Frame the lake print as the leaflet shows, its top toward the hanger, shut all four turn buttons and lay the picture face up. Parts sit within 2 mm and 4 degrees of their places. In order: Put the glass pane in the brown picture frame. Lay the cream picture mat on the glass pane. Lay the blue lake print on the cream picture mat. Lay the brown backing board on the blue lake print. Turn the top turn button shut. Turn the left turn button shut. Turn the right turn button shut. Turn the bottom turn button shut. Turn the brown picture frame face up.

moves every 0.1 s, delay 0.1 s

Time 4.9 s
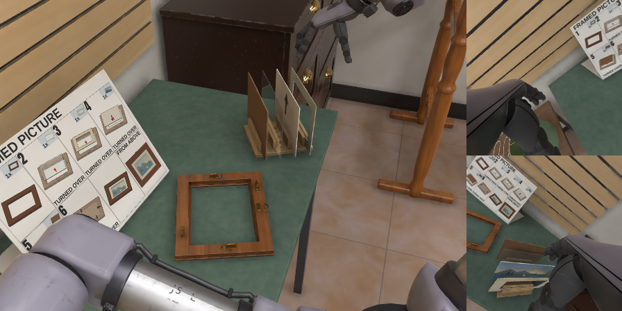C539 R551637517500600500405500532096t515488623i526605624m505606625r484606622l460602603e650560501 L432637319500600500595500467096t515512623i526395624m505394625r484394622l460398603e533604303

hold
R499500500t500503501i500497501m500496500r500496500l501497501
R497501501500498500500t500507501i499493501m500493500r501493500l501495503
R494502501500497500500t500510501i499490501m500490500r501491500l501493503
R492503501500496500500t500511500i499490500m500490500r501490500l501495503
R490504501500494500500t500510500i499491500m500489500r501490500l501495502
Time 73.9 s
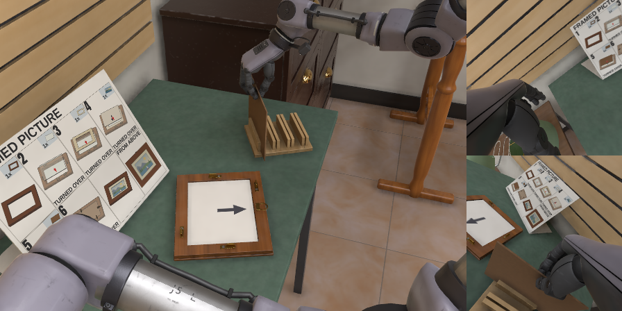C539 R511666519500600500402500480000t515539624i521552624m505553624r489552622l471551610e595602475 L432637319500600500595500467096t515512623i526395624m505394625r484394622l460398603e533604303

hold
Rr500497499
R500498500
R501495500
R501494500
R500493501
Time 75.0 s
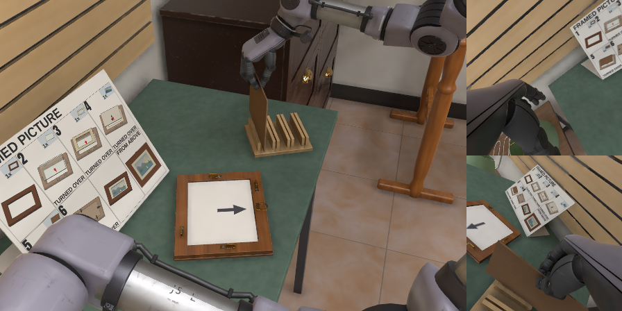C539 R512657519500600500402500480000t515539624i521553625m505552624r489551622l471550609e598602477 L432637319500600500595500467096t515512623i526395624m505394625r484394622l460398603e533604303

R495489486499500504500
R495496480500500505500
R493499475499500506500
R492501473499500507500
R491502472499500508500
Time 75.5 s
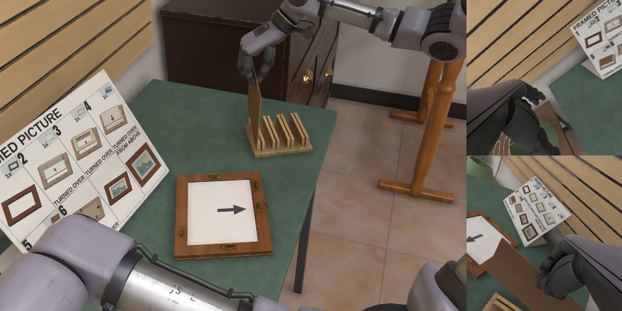C539 R509651511493600500402493480000t515539624i521553625m505552624r489550621l471549609e604605474 L432637319500600500595500467096t515512623i526395624m505394625r484394622l460398603e533604303

R491503473499499507500
R491503473499499507500
R491503473499500508500
R491503472499500508500
R491503472499499507500
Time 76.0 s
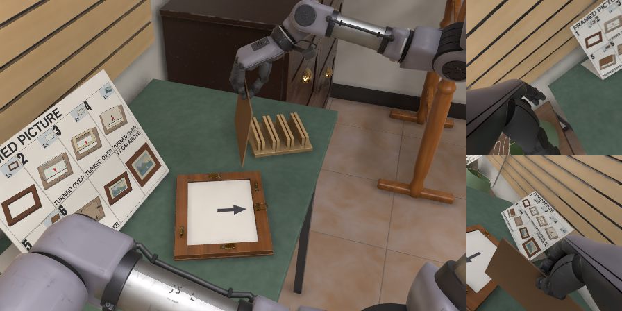C539 R503652495478598498404478480000t515539624i521553625m505552624r489550621l471549609e607611465 L432637319500600500595500467096t515512623i526395624m505394625r484394622l460398603e533604303

R491503473500499507500t501512496m500498499
R492504473499500507500
R492506473499500507500
R492508474499500507500
R492508474499499507500
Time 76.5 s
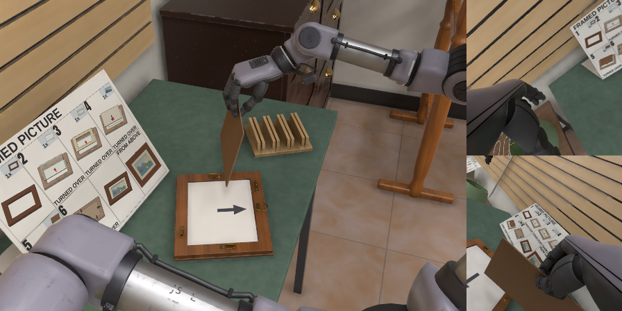C539 R498654480466594496408466480000t515539624i521553625m505552624r489550621l471549609e609616452 L432637319500600500595500467096t515512623i526395624m505394625r484394622l460398603e533604303

R493508474500499507500
R492508474500500507500
R492507474499500507500
R492507475499500507500
R493509474499499507500
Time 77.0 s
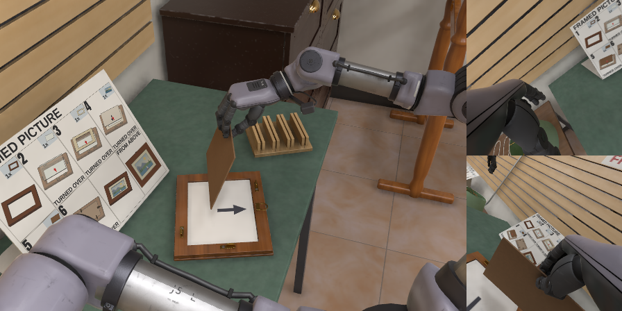C539 R493658466454588495414454480000t515539624i521553625m505552624r489550621l471549609e608619440 L432637319500600500595500467096t515512623i526395624m505394625r484394622l460398603e533604303

R493510474499499507500
R494508477499500506500
R496507481499500505500
R496505485500500504500
R496503490500500503500
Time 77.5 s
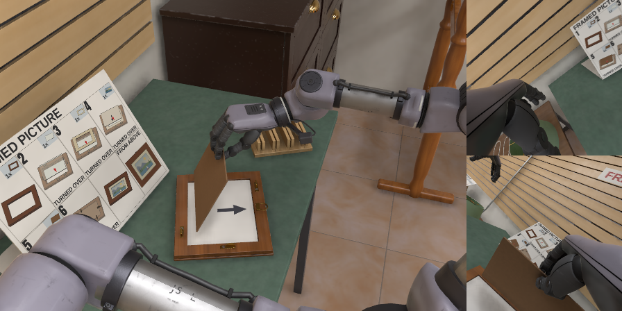C539 R490663453444582494420444480000t515539624i521553625m505552624r489550621l471549609e608619431 L432637319500600500595500467096t515512623i526395624m505394625r484394622l460398603e533604303

hold
hold
hold
R500500500
hold
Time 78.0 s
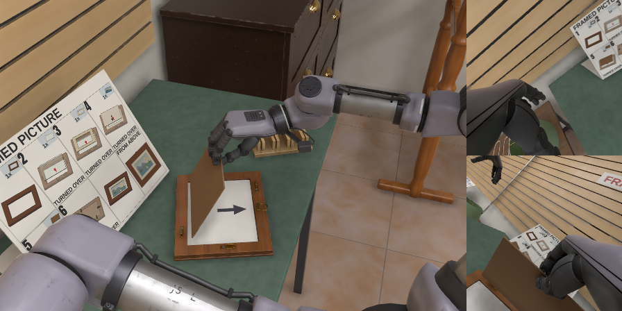C539 R489664450441581494421441480000t515539624i521553625m505552624r489550621l471549609e607619429 L432637319500600500595500467096t515512623i526395624m505394625r484394622l460398603e533604303

R500501500t500511496m500497498r500497499
R500501500
R500502500
R500503500500501501500
R500505500
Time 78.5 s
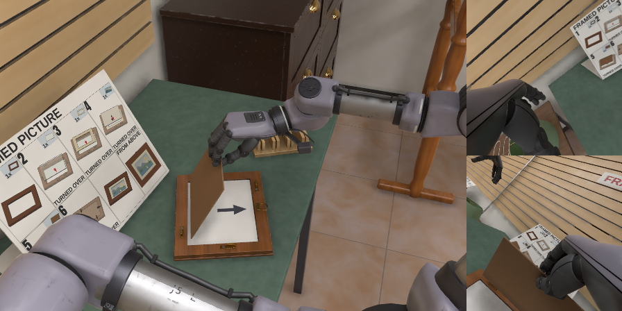C539 R489665450441581494421441480000t515539624i521553625m505552624r489550621l471549609e607619429 L432637319500600500595500467096t515512623i526395624m505394625r484394622l460398603e533604303

R501506500499501501500
R501506501499501502500
R501506500
R500505500
R499504500500500501500
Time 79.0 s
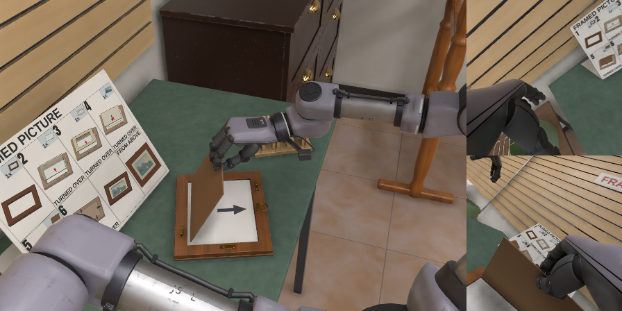C539 R489668450439579494423439482000t515539624i521553625m505552624r489550621l471549609e608619430 L432637319500600500595500467096t515512623i526395624m505394625r484394622l460398603e533604303

R499503500
R499502500
hold
R500500500
hold
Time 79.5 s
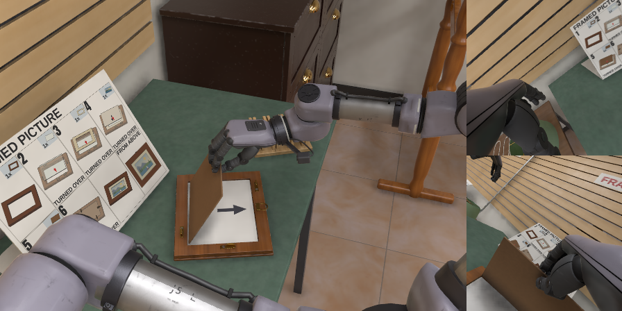C539 R488669450439579494423439482000t515539624i521553625m505552624r489550621l471549609e607619431 L432637319500600500595500467096t515512623i526395624m505394625r484394622l460398603e533604303

hold
R500500501
R500501501500499501500
R500501501
R500501502
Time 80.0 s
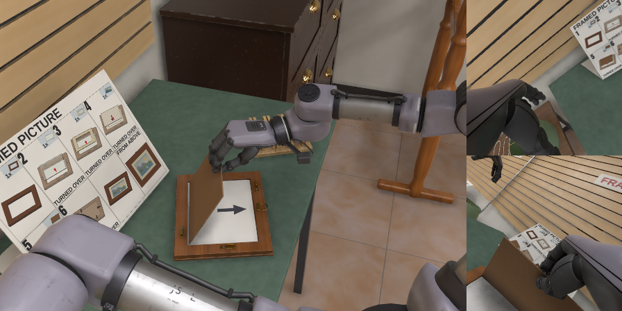C539 R489669450438578493424438481000t515539624i521553625m505552624r489550621l471549609e607619431 L432637319500600500595500467096t515512623i526395624m505394625r484394622l460398603e533604303

R500501501500500501500
R500500499501500501500
R501501498501500501500
hold
R501501500501500501500
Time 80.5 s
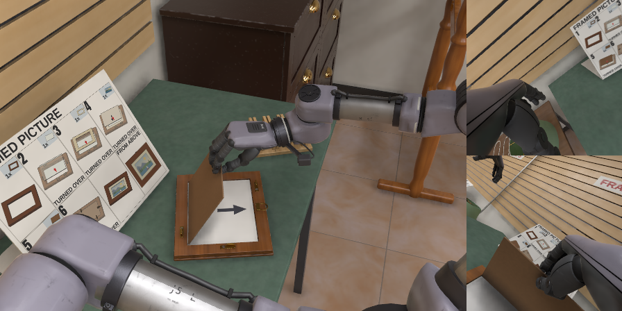C539 R489670450437578494425437481000t515539624i521553625m505552624r489550621l471549609e607619432 L432637319500600500595500467096t515512623i526395624m505394625r484394622l460398603e533604303

R500501500
Ri499491497m500498499
R500500500
hold
hold
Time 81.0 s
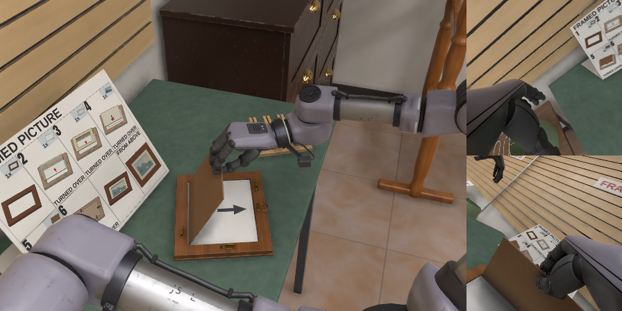C539 R489670450437577495425437480000t515539624i521553625m505552624r489550621l471549609e607619432 L432637319500600500595500467096t515512623i526395624m505394625r484394622l460398603e533604303

R502502500
R503504500501500500500
R504504500
R504504500t500508498i499493498m500499500
R502502499t500503499i500498499r500499500
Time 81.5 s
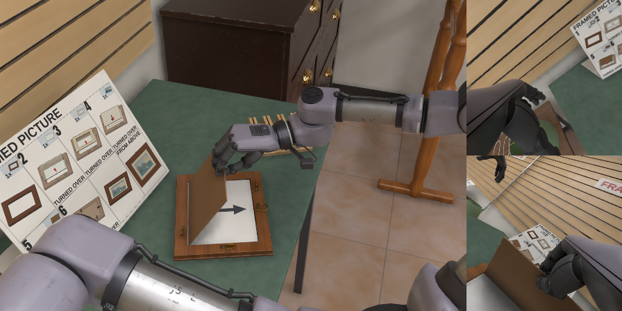C539 R490671450437577495425437480000t515539624i521553625m505552624r489549621l471549609e608619432 L432637319500600500595500467096t515512623i526395624m505394625r484394622l460398603e533604303

Rt500500499i500500499m500501500r500501500
R499500499500501499500t500500499i500501500l500501500
R501500499t500501500i500499500m500500499
R502500499500500499500t500501500i500499500
R502501500500500498500t500499500i500502500m500502500r500502500l499502500
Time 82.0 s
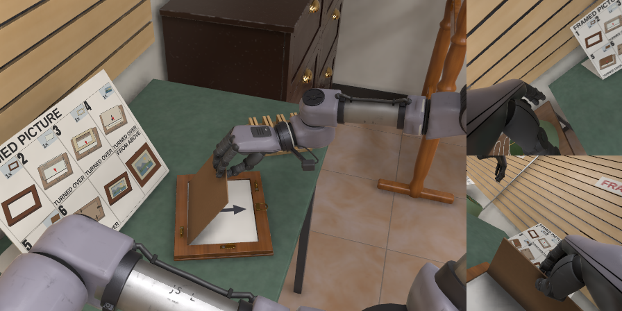C539 R491672449437578496424438480001t515537624i521554626m505553624r489550621l471550609e609620431 L432637319500600500595500467096t515512623i526395624m505394625r484394622l460398603e533604303

R502502500500501498500t500495500i501508500m500507501r499507500l499507500
R502502500499501498500t500498500i500505500m500503501r500504500l499504500
R503503500499501498500t500496500i500505500m500504501r499506500l499506500
R504503500500501497500t500498500r500505500l499505500
R505505500500500497500t500495500i500504499m500507500r499509500l499507500
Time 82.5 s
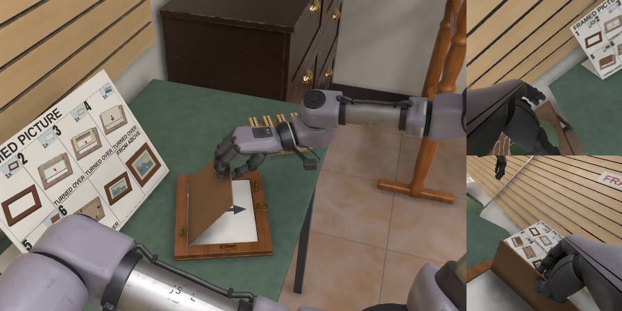C539 R493673450440580496421441482012t515533624i522561626m505558625r488557621l470557609e610620430 L432637319500600500595500467096t515512623i526395624m505394625r484394622l460398603e533604303

R505506500499500497500t500498500i500501500m500503500r500504500l499505500
R504507500499501497500t500496500i500504500m500505500r500505500l499507500
R504508499500501497500i500502500
R504508500500501497500t500495500i500505500m500506500r499506500l499506500
R504508501499501497500t500493500i501507500m500508500r499508500l498507500
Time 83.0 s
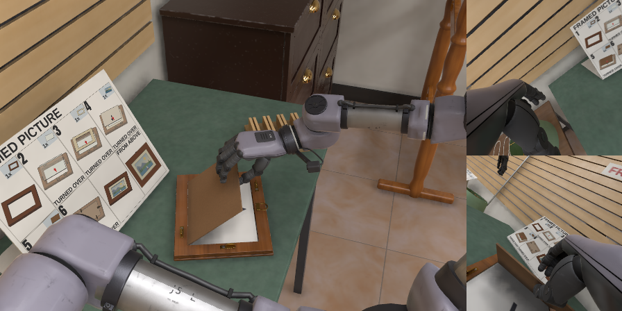C539 R495677449445584496418445483023t515527624i522565625m505565625r488565621l468566609e610620429 L432637319500600500595500467096t515512623i526395624m505394625r484394622l460398603e533604303

R504508501499501497500t500491500i501509500m500509500r499508500l498508500
R505509502500501497500
R506510501500501497500i500503500
R506510501499501496500t500499500
R505510501499501496500
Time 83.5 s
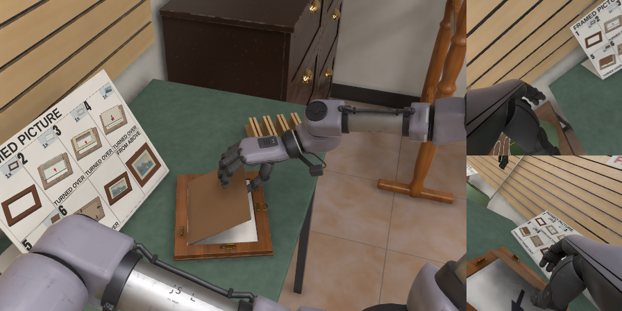C539 R498682450450587496415450485042t515517624i523574625m505575625r487574621l466575609e610620428 L432637319500600500595500467096t515512623i526395624m505394625r484394622l460398603e533604303

R504509501500501497500t500501500
R504510500500501497500
R504511500500500497500
R504511500499500497500
R504511501499501497500
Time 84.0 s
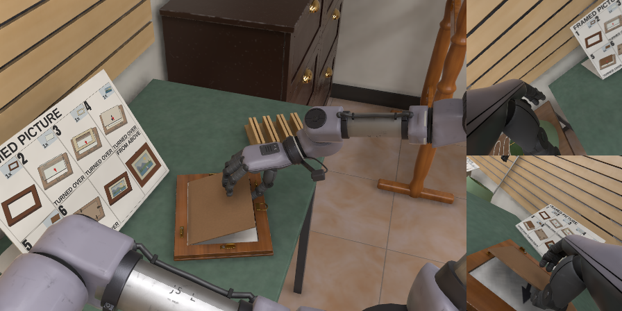C539 R501688450455589496412455487042t515518624i523574625m505575625r487574621l466575609e610620428 L432637319500600500595500467096t515512623i526395624m505394625r484394622l460398603e533604303

R503510500500501497500
R501507500500501498500
R500505500
R500504500500500499500
hold
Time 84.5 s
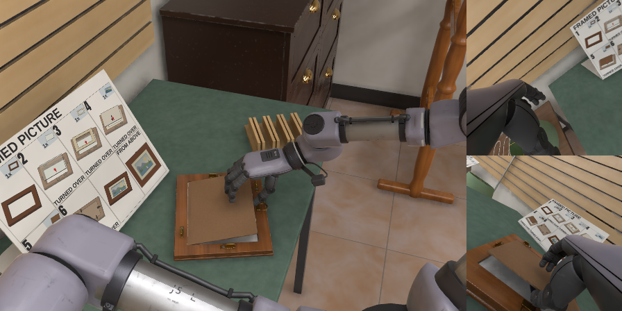C539 R502693450459591495410458489042t515518624i523574625m505575625r487574621l466575609e608620429 L432637319500600500595500467096t515512623i526395624m505394625r484394622l460398603e533604303

hold
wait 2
R501500501
hold
R502500500
R502499500
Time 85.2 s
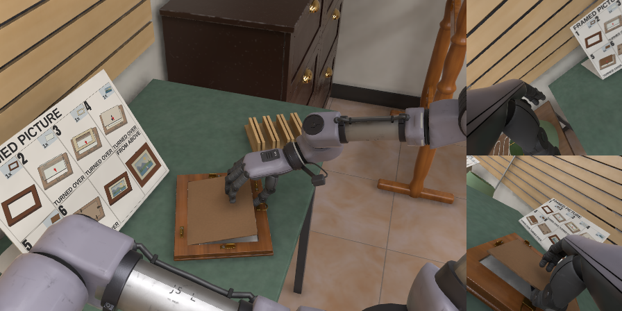C539 R502693451459591495410459488042t515518624i523574625m505575625r487574621l466575609e608620429 L432637319500600500595500467096t515512623i526395624m505394625r484394622l460398603e533604303

R503499500
R504499501
R504500500
R503500500t500501500
R502500500
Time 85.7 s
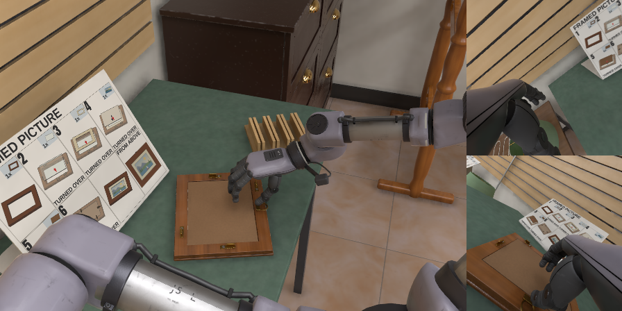C539 R504693451459591495410459488042t515518624i523574625m505575625r487574621l466575609e610620429 L432637319500600500595500467096t515512623i526395624m505394625r484394622l460398603e533604303

R502501501t500501500
hold
hold
hold
R500497501500500499500
R501494502500500498500
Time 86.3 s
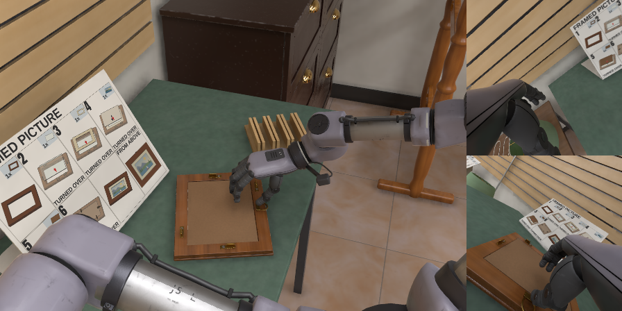C539 R505693451459591495410459488041t515519624i523574625m505575625r487574621l466575609e611620429 L432637319500600500595500467096t515512623i526395624m505394625r484394622l460398603e533604303

R502492504500499497500
R503491507500499497500
R504492513500498498500
R506495517500498498500
R508497520501498498500
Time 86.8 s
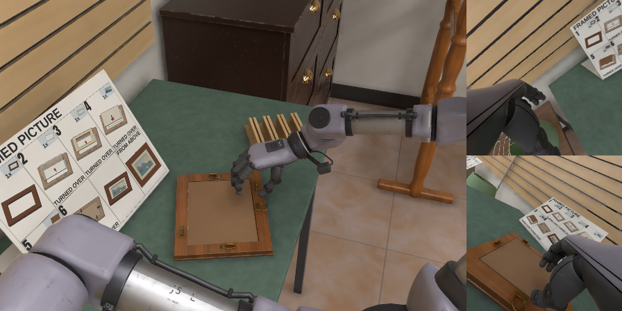C539 R506689454464593495408463487041t515519624i523574625m505575625r487574621l466575609e612620430 L432637319500600500595500467096t515512623i526395624m505394625r484394622l460398603e533604303

R509498520501498498500
R509499520500499497500
R508499519500499498500
R507499517500498498500
R506499514
